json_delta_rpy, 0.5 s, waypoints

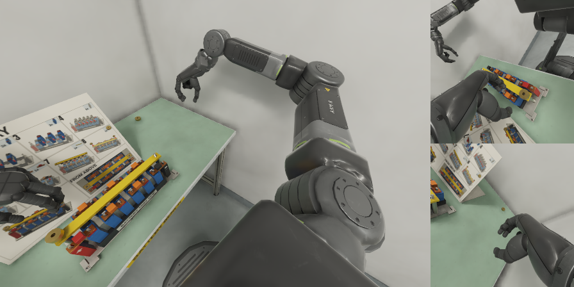R 540 -339 213, 0 0 -100, 82 57 0, 33, tips 15 23 124, 24 71 126, 6 71 125, -10 40 66, -21 39 60. L 409 157 181, 0 0 -100, 26 96 0, 46, tips 15 -16 124, 24 -77 125, 7 -78 125, -10 -40 66, -21 -39 59. Base. Head -42 45. Camera 85 -55 530, 48 -47 -74, -67 -74 4

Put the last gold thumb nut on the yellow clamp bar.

{"right": {"position": {"x": 0.2, "y": 0.1, "z": 0.0}, "rotation": {"roll": -0.2, "pitch": 0.0, "yaw": 0.0}, "thumb": {"thumb_x": -0.1, "thumb_y": 0.1, "thumb_z": 0.0}, "index": {"index_x": 0.7, "index_y": 1.4, "index_z": 0.0}, "middle": {"middle_x": 0.0, "middle_y": -0.1, "middle_z": 0.0}, "ring": {"ring_x": -0.1, "ring_y": 0.1, "ring_z": -0.7}, "little": {"little_x": 0.6, "little_y": 0.7, "little_z": -0.4}}, "left": {"position": {"x": 0.2, "y": 1.0, "z": 0.2}, "rotation": {"roll": 0.0, "pitch": -0.1, "yaw": 0.1}, "thumb": {"thumb_x": 0.1, "thumb_y": 0.1, "thumb_z": 0.0}, "middle": {"middle_x": 0.0, "middle_y": -0.5, "middle_z": -0.2}, "ring": {"ring_x": -0.1, "ring_y": -0.5, "ring_z": -0.5}, "little": {"little_x": 0.4, "little_y": -0.3, "little_z": -0.9}}, "base": {"forward": 50.9, "left": 11.7, "turn_left": 9.4}, "head": {"pan": 0.2, "tilt": 0.0}}
